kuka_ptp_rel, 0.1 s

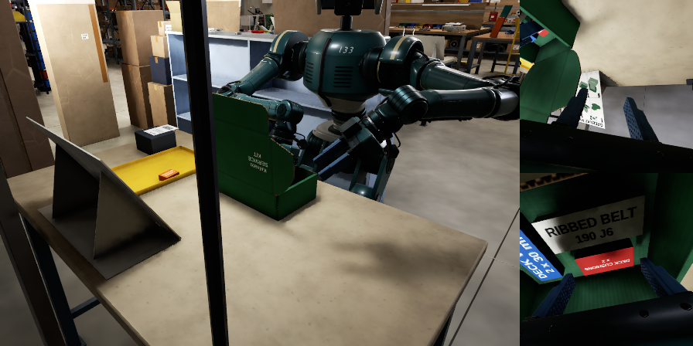R joints 67 6 -83 94 -136 93 83, 469 52 59, 41 0 -91, 1 100 1, 97. L joints 76 70 -74 100 -74 48 -23, 550 273 207, 52 -56 -64, 71 70 -4, 55. Torso joints 370. Base. Camera 1152 644 527, -66 -61 -43, -68 74 -1

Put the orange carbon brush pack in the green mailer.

R: PTP_REL {A1 1.54, A2 2.78, A3 1.95, A4 3.93, A5 3.38, A6 0.99, A7 -3.29}
L: PTP_REL {A1 0.03, A2 -0.04, A3 -0.01, A4 0.02, A5 -0.07, A6 0.02, A7 0.09}
